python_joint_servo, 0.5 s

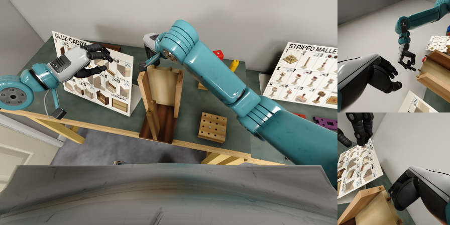R joints 47 4 -51 100 13 -79 37, 504 63 1100, 19 16 -97, 89 39 23, 0, tips 21 45 80, 17 48 124, 6 44 74. L joints 65 81 -90 128 -87 -14 143, 437 194 1153, 64 -42 -65, -33 62 -72, 21, tips 15 -29 124, 21 -65 126, 4 -65 126. Torso joints 441. Base. Head 0 62. Camera 95 0 1478, 47 0 -88, 0 -100 0
right.servo_j([0.814, 0.069, -0.888, 1.751, 0.233, -1.378, 0.644])
right.gripper.move(0.000)
right.move_thumb(0.021, 0.045, 0.080)
right.move_index(0.017, 0.048, 0.124)
right.move_middle(0.006, 0.044, 0.074)
left.servo_j([1.128, 1.413, -1.565, 2.238, -1.524, -0.250, 2.489])
left.gripper.move(0.021)
left.move_thumb(0.015, -0.029, 0.124)
left.move_index(0.021, -0.065, 0.126)
left.move_middle(0.004, -0.065, 0.126)
torso.move(0.441)
base.move(0.000, 0.000, 0.000)
head.move(0.000, 1.084)

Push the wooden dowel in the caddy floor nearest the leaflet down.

right.servo_j([0.802, 0.106, -0.870, 1.782, 0.254, -1.378, 0.630])
left.servo_j([1.127, 1.413, -1.565, 2.237, -1.525, -0.250, 2.489])
